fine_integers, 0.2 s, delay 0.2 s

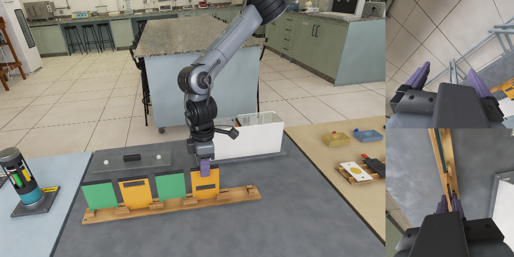R 303 -579 930, 0 0 -100, -61 -79 0, 14. L 569 -7 1132, 0 0 -100, 0 -100 0, 94. Base. Camera 708 -177 1415, -58 -64 -50, -71 70 -7
30268,-57869,92977,-29698,10149,16,1429,56858,-713,113157,31415,3,6,9400,0,0,0

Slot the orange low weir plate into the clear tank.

30211,-57751,92949,-29740,10167,-90,29,56849,-701,113150,31415,2,3,9400,-5,15,-1
